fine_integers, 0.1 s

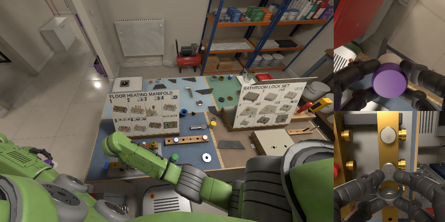R 295 170 139, 0 0 -100, -100 1 0, 9, tips 19 -13 145, 18 13 145, -18 12 145, -18 -12 145. L 300 558 208, 0 0 -100, 86 51 0, 21, tips 18 19 145, 18 -18 145, -18 -17 145, -18 18 145. Base. Head -6 54. Camera 104 -3 844, 58 -6 -81, -10 -99 0
29477,17003,13853,-22098,22290,-41,939,1925,-1275,14516,1842,1264,14507,-1842,1200,14533,-1842,-1204,14532,30008,55839,20775,-15492,-27318,56,2145,1818,1919,14542,1842,-1827,14514,-1842,-1715,14500,-1842,1788,14523,0,0,0,-1000,9496

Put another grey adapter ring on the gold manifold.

29528,16411,11521,-22128,22319,79,0,1725,-676,14316,2042,462,14205,-1642,297,14225,-1642,-405,14232,30004,55772,20834,-15493,-27321,27,662,1635,121,13746,2742,674,13314,-942,685,13400,-942,-712,13423,-2,-9,-2,-995,9494
